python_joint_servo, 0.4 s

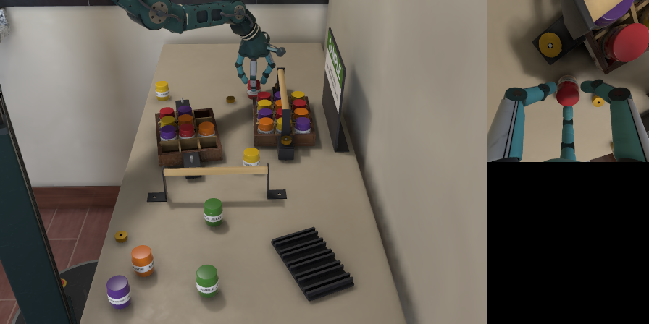R joints -15 38 45 -13 -44 -160, 625 127 892, 0 0 -100, -100 -2 0, 45, tips 0 -30 152, 28 16 152, -26 15 153. Torso joints 807. Base. Camera -4 -1166 1632, 34 74 -59, 91 -42 -1
arm.servo_j([-0.259, 0.657, 0.778, -0.223, -0.764, -2.793])
arm.gripper.move(0.045)
arm.move_thumb(0.000, -0.030, 0.152)
arm.move_index(0.028, 0.016, 0.152)
arm.move_middle(-0.026, 0.015, 0.153)
torso.move(0.807)
base.move(0.000, 0.000, 0.000)

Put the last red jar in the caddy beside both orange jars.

arm.servo_j([-0.258, 0.655, 0.781, -0.223, -0.765, -2.794])
arm.gripper.move(0.032)
arm.move_thumb(0.000, -0.024, 0.152)
arm.move_index(0.022, 0.013, 0.152)
arm.move_middle(-0.021, 0.012, 0.153)
base.move(0.000, 0.000, 0.001)
